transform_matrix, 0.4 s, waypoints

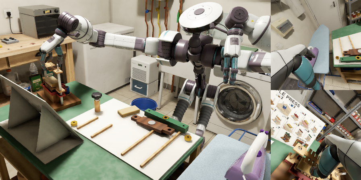R 751 -590 220, -4 -11 -99, 94 -35 0, 33, tips 21 21 153, 21 94 155, 9 56 78. L 514 252 286, 0 0 -100, -94 -34 0, 119, tips 21 14 152, 30 -130 154, 6 -130 154. Camera 1583 394 684, -78 -44 -44, -50 87 3
right matrix: 0.346 0.937 -0.036 0.751 0.931 -0.348 -0.109 -0.590 -0.115 0.005 -0.993 0.220; gripper: 0.033; thumb: 0.021 0.021 0.153; index: 0.021 0.094 0.155; middle: 0.009 0.056 0.078
left matrix: 0.341 -0.940 -0.002 0.514 -0.940 -0.341 -0.002 0.252 0.001 0.003 -1.000 0.286; gripper: 0.119; thumb: 0.021 0.014 0.152; index: 0.030 -0.130 0.154; middle: 0.006 -0.130 0.154

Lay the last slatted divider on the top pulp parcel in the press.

right matrix: 0.347 0.937 -0.034 0.750 0.931 -0.348 -0.109 -0.590 -0.114 0.006 -0.993 0.170; gripper: 0.018; thumb: 0.022 0.039 0.150; index: 0.023 0.076 0.152
left matrix: 0.340 -0.940 -0.002 0.514 -0.940 -0.340 -0.002 0.252 0.001 0.003 -1.000 0.286
